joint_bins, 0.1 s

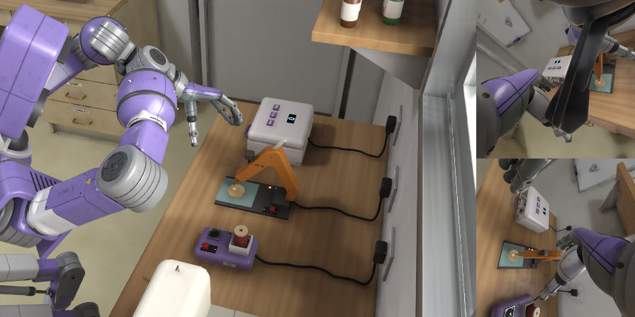R joints -12 142 81 106 -102 94 -140, 559 -168 244, 12 -49 -87, 98 22 1, 96, tips 15 -12 123, 21 106 124, 4 106 125, -12 107 122. L joints 143 17 -61 103 73 -115 77, 497 -7 243, 0 0 -100, -100 0 0, 96, tips 15 12 123, 21 -106 124, 4 -106 125, -13 -107 122. Torso joints 234. Camera 173 -974 947, 37 65 -66, 88 -48 1

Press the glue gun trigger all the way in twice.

done
